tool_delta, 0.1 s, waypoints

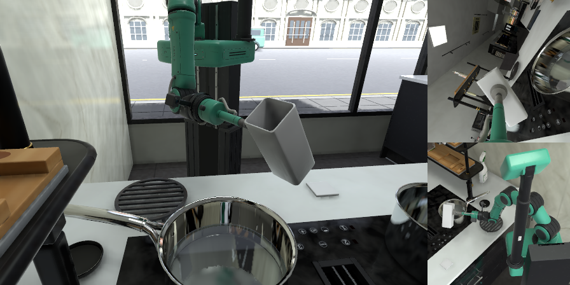R 91 165 433, 61 0 -79, -34 90 -27, 0. Camera 400, 0 40 92, 100 -1 0

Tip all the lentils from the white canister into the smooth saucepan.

R511523517500500535500
